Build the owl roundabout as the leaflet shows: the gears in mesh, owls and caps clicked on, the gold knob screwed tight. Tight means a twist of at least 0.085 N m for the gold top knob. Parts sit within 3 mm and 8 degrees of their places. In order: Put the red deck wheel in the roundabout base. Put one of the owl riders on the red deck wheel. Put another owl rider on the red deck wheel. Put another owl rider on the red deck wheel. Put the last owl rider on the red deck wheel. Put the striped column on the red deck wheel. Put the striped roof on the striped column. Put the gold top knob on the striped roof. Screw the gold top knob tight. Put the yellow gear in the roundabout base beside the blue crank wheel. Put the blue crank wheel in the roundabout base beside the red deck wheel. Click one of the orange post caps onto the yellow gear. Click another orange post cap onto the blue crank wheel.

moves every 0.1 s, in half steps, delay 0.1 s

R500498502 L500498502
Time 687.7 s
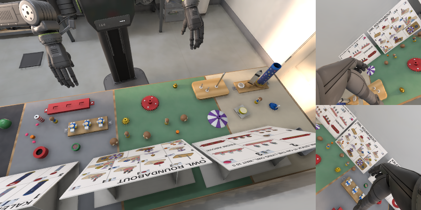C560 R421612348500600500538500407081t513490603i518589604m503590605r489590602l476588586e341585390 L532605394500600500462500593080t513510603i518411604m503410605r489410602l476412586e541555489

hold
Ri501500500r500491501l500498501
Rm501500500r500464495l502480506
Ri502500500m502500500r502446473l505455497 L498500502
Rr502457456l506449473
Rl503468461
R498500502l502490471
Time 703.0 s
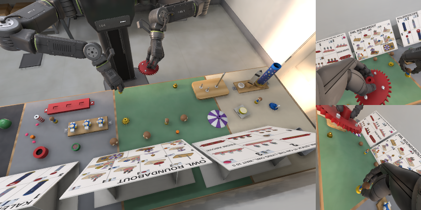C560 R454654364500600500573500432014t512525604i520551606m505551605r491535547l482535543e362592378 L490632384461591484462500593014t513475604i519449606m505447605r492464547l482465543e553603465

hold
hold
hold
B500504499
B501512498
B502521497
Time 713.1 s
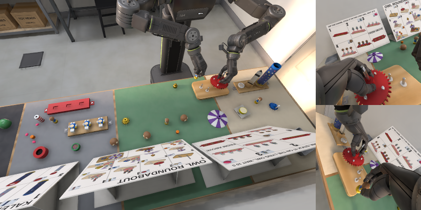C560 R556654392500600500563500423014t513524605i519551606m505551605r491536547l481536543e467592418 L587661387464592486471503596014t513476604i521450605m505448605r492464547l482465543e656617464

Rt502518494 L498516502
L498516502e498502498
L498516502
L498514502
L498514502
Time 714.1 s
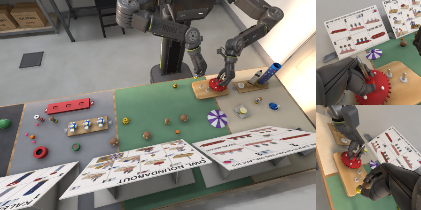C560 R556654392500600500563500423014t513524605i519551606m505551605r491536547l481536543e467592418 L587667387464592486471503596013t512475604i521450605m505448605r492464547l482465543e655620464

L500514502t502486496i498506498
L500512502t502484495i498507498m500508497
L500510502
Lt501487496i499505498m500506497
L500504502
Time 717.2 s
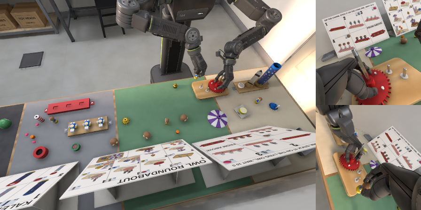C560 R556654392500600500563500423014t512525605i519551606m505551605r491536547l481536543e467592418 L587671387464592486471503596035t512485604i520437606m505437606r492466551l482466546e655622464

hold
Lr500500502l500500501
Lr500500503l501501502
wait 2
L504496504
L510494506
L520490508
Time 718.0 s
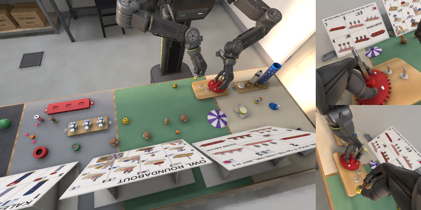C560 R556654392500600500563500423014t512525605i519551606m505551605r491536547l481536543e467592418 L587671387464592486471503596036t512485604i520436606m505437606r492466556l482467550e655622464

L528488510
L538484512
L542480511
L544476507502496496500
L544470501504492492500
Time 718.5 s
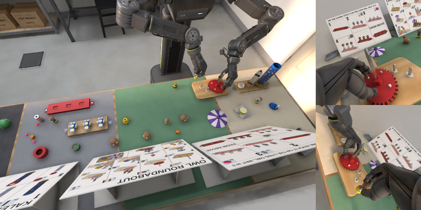C560 R556654392500600500564500423014t512525605i519551606m505551605r491536547l481536543e467592418 L593668388464592486471503596036t512485604i520436606m505437606r492466556l482467550e658620468

L544464491508484486500
L540458484512478482500
R508500498 L540454478514474478500
R520500492 L536452476514472476500e473452458
R538500484 L536450474514472474500e469444456
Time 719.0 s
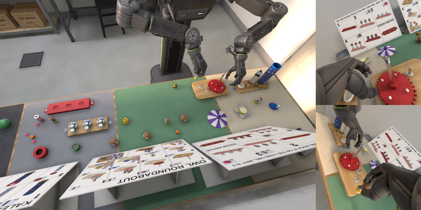C560 R556654392500600500563500423014t512525605i519551606m505551605r491536547l481536543e468592418 L602661386475596488460501591036t512485604i520436606m505437606r492466556l482467550e658613466

R556500475 L536450474514472474500e465434454
R572500467500498500500 L542456471516472476500
R582502461 L548466469514472478500e464434464
R588502459498498498500 L560486465512474484500e470444472
R590504461 L572504461508478488500e474446478
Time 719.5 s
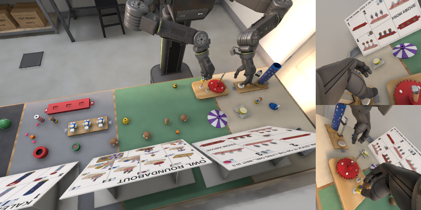C560 R568655386500600501564501423014t512525605i519551606m505551605r491536547l481536543e482593414 L611653380492600495443499582036t512485604i520436606m505437606r492466556l482467550e652601459

R578506467 L584520459506480492500e480464484
R564512475498498498500 L589528455502482494500e482486484
R544518483 L591534453502482494500
R528524492 L589534453502482494500
R518524498 L583534455502482494500
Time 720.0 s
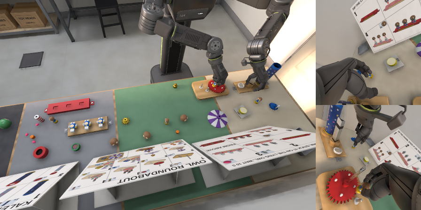C560 R581657380500600501565500424014t512525605i519551606m505551605r491536547l481536543e493595412 L626657373497600498434499575036t512485604i520436606m505437606r492466556l482467550e650597456

R512522500 L576530461502484494500
R508518502 L562524469502488496500
R506514502 L546518479500492496500
Rt504519493 L528512490
hold
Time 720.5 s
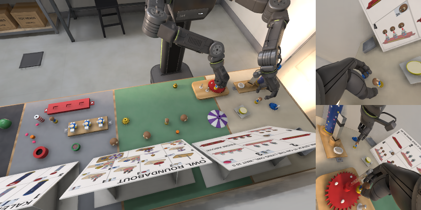C560 R584661380501600500565500424014t512525605i519551606m505551605r491536547l481536543e496598412 L640663365500600500426499568036t512485604i520436606m505437606r492466556l482467550e646602453

hold
L500498502500500500500
L498498502
hold
hold
R496500502
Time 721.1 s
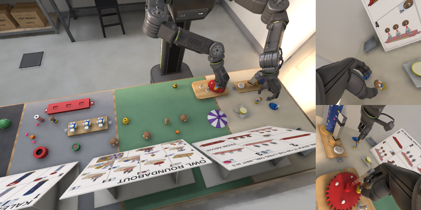C560 R584662380501600500565500424014t513525604i519551606m505551605r491536547l481536543e496598411 L642663364500600500426500567036t512485604i520436606m505437606r492466556l482467550e645603453

hold
R496502502t502518494
R496504502
hold
R498504502
hold
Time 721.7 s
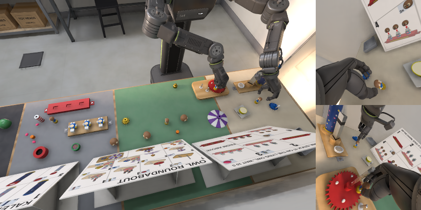C560 R584663380501600500565500424014t512525604i519551606m505551605r491536547l481536543e496598411 L642663364500600500426500567036t512485604i520436606m505437606r492466556l482467550e645603453

R498502502
R498504502
R498504502
R498504502
R498504502
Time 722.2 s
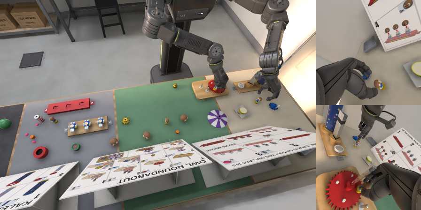C560 R584663380501600500565500424014t512525604i519551606m505551605r491536547l481536543e496599411 L642663364500600500426500567036t512485604i520436606m505437606r492466556l482467550e645603453

R498504502
R500504502
R500504502
R500504502
R500506502
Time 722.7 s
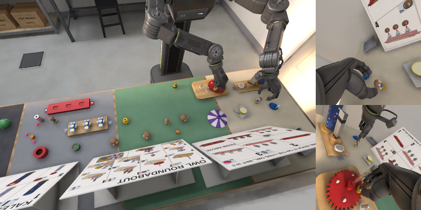C560 R584664380501600500565500424014t512525604i519551606m505551605r491536547l481536543e496599411 L642663364500600500426500567036t512485604i520436606m505437606r492466556l482467550e645603453

R500506502
hold
hold
R498498502
hold
hold
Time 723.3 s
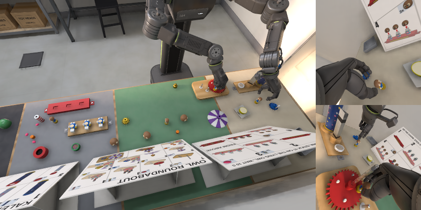C560 R584665380501600500565500424014t512525604i519551606m505551605r491536547l481536543e496600411 L642663364500600500426500567036t512485604i520436606m505437606r492466556l482467550e645603453

hold
hold
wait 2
R498496502
hold
hold
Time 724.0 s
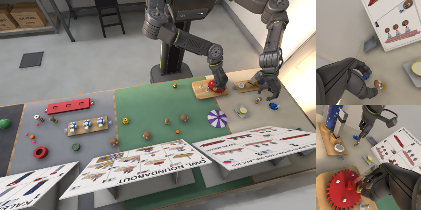C560 R584664380501600500565500424014t512525604i519551606m505551605r491536547l481536543e496600411 L642663364500600500426500567036t512485604i520436606m505437606r492466556l482467550e645603453

R498494502
hold
hold
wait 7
R498500502t501514496i499491497m500495498
Rt500505499i500497499m500498499
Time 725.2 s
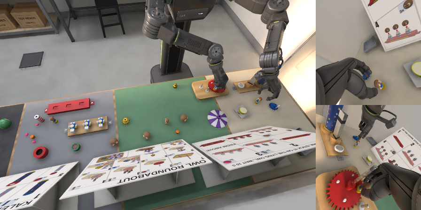C560 R584664380501600500565500424014t513525604i519551606m505551605r491536547l481536543e496599411 L642663364500600500426500567036t512485604i520436606m505437606r492466556l482467550e645603453

Rt500499500i500501500m500501500
Rt500499500i499501500m500501500
Rt500499500i499502500m500502500
Rt500498500i500502500m500502500
Rt500495500i500507500m500507500r500499501l500499501
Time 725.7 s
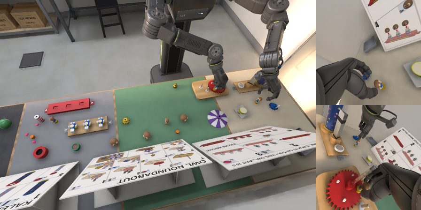C560 R583664380501600500565500424019t512522605i519554606m505553606r491536547l481536543e496599411 L642663364500600500426500567036t512485604i520436606m505437606r492466556l482467550e645603453

Rt500491500i500510500m500510500r500500503l501498504
Rt500494500r500499503l500499503
Rr500499506l501499504
Rm501501500l500499503
Rr500499504l501499503
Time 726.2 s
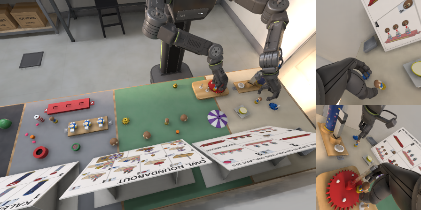C560 R583664380501600500565500424036t512515605i519564606m505563606r491535551l482534546e496599411 L642663364500600500426500567036t512485604i520436606m505437606r492466556l482467550e645603453

Ri501499500r500500502
Rr500500501l500500501
Rr500500501l500500501
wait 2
R496494500
R494488498 L498500502
R488478494 L498502502
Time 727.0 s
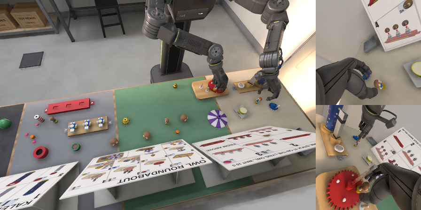C560 R583664380501600500565500424036t512515605i520563606m506563606r492534556l482533550e496599411 L642663364500600500426500567036t512485604i520436606m505437606r492466556l482467550e645603453

R484470492 L498504502
R474464484500506500500 L498506502
R464462474500514502500 L498506502
R450464465500524502500 L500506502
R437468457500532500500 L500506502
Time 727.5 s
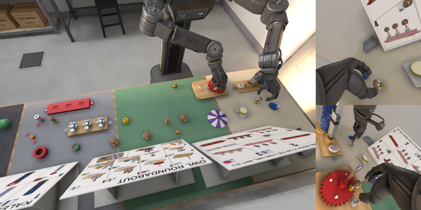C560 R579658377500600500562500421036t512515605i520563606m506563606r492534556l482533550e493596412 L642665364500600500426500567036t512485604i520436606m505437606r492466556l482467550e645603452

R431472453500536500500 L500506502
R429474451500540500500 L498506500
R429476449500540502500 L498506500
R429476449500540502500 L498508500
R425480449498540502500 L500506502
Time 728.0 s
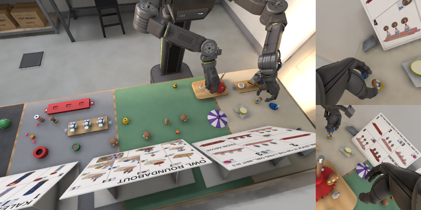C560 R566653367500600500541500409036t512515605i520563606m506563606r492534556l482533550e486594413 L642666364500600500426500567036t512485604i520436606m505437606r492466556l482467550e645604452

R423488449498540500500 L500506502
R421500447498540500500 L500504502
R421512445500540500500 L500506502
R419522445500538502500 L500506502
R415528443500538502500 L500508502
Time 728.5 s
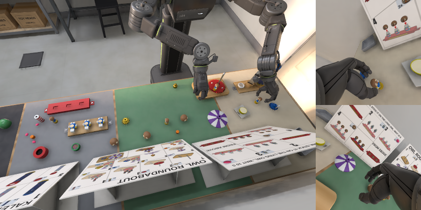C560 R551652356501600500515500401036t512515605i520563606m506563606r492534556l482533550e481593414 L642668364500600500426500567036t512485604i520436606m505437606r492466556l482467550e644605452

R413528443500538500500 L500506502
R411526441500538500500 L498506502
R409526439498538500500 L498506502
R409524439498538502500 L498506502
R409524441498538502500 L500506502
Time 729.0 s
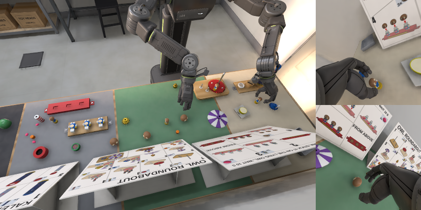C560 R534658344500600500489501401036t512515605i520563606m506563606r492534556l482533550e478597414 L642669364500600500426500567036t512485604i520436606m505437606r492466556l482467550e644606452

R411524443498538500500 L500506502
R419522447498536500500 L500506502
R427520451498532500500
R444516461500526502500 L500504502
R458512471500520502500
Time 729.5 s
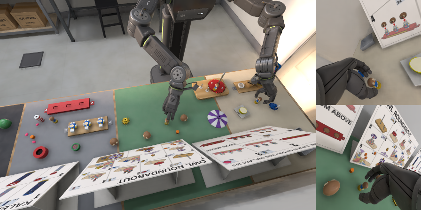C560 R518663333501600500466500406036t512515605i520563606m506563606r492534556l482533550e479601414 L642671363500600500426500567036t512485604i520436606m505437606r492466556l482467550e644607452

R476506484
R488502492498506500500 L500500504
hold
hold
hold
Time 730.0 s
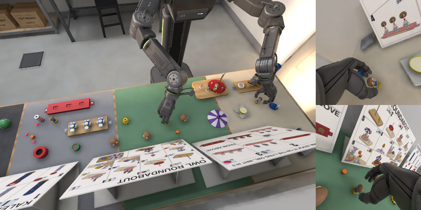C560 R514664329500600500459500409036t512515605i520563606m506563606r492534556l482533550e481603413 L642671364500600500426500567036t512485604i520436606m505437606r492466556l482467550e644607452

hold
hold
R500498504
R502498504
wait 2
R502502502
R502508502
R502514502 L498496504
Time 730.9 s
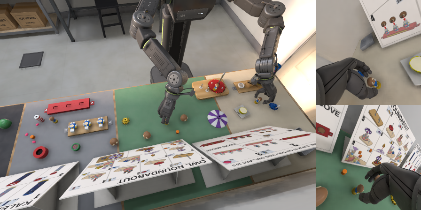C560 R515664329500600500459500409036t512515605i520563606m506563606r492534556l482533550e482603413 L642671364500600500426500567036t512485604i520436606m505437606r492466556l482467550e644607452

R502520502
R502526502
R502528502 L500498502
R502524502
R500518504
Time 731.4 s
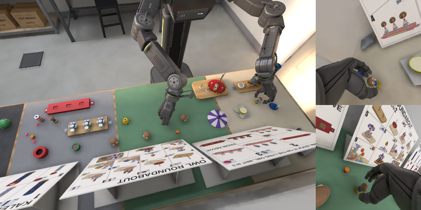C560 R515669329500600500459500409036t512515605i520563606m506563606r492534556l482533550e483605413 L642671364500600500426500567036t512485604i520436606m505437606r492466556l482467550e644607452

hold
hold
hold
hold
Rt500504500i500495500m500496500 Lt500497500i500504500m500504500
Rt500506500i500493500m500494500 Lt500495500i500506500m500506500
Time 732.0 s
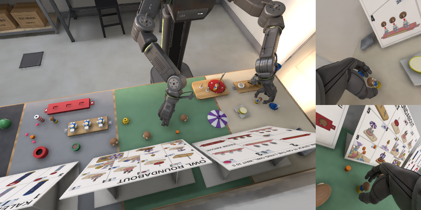C560 R515671329500600500459500409036t512515605i520563606m506563606r492534556l482533550e483607413 L642671364500600500426500567036t512485604i520436606m505437606r492466556l482467550e644607452

R500498502i500493500m500494500 Lt500495500i500506500
Rt500505500i500492500m500494500 Lt500495500i500507500m500506500
Rt500505500i500492500m500494500 Lt500496500i500507500m500506500
Rt500505500i500492500m500494500 Lt500496500i500507500m500506500
Rt500505499i500492499m500494499 Lt500496500i500507500m500506500
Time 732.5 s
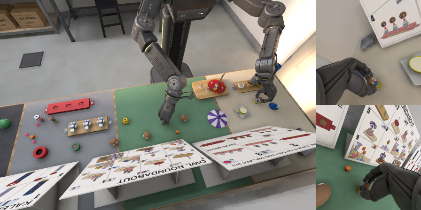C560 R515671329500600500459500409017t512523605i520551606m506553606r492534556l482533550e483607413 L642671364500600500426500567018t513478605i520448606m505447606r492466556l482467550e644607452

Rt500502499i499496499m500498499 Lt500501500i500507500m500506500
Rt501510497i499495498m499496498r500500499l500500499 Lt500497499i499503499m500502499
Rt502517495i498494497m499494497r500500497l501500498 Lt501488497i498504498m500504497r500500498l500500499
Rt503521493i498491496m499492496 Lt502480494i498505497m499506496l500500498
Rt502519494l501501498 Lt502482495i499506497r500500497l501500498
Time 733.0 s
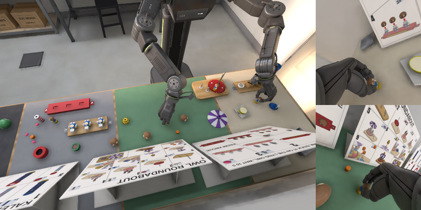C560 R515671329500600500459500409013t512524604i520548606m505552605r492534554l482533549e483607413 L642671364500600500426500567015t513477604i520451606m506449605r492466555l482467550e644607452

Rm500491496r500500498l501500498 Lt501487497i499506498m500506498l501500498
Rr500500498 Lt501488497m500506497r500500498l501500498
Rr500500498l500500498 Lr500500498l500500498
Lr500500498l500500498
Rr500500498l500500498
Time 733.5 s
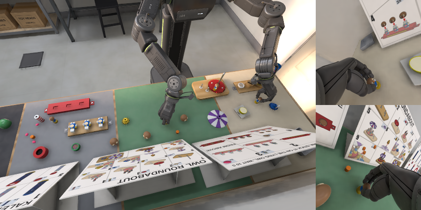C560 R515671329500600500459500409013t512524604i520548605m505552605r492534551l482533545e483607413 L642671364500600500426500567014t513476604i520451606m505449605r492466551l483467546e644607452

Lr500500498l500500498
hold
Rr500501498l500501499
R500492502 L500496502r499499498l500499499
R500486502 L500494502
R500474502 L500492502
R500466504 L498490502
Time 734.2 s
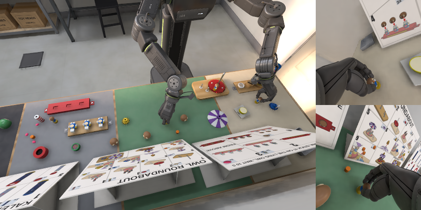C560 R515670329500600500459500409013t512524604i520548605m505552605r492535548l482534544e483606413 L642671363500600500426500567014t513476604i520451606m505449605r491466548l482466544e644607452

R504458506 L500488504
R510454512 L500486504
R526454528500498500500e498468500 L500484504t500488497m500506498r500499499l500499499
R543456547500496500500 L500484502
R559460561500494500500 L500484502
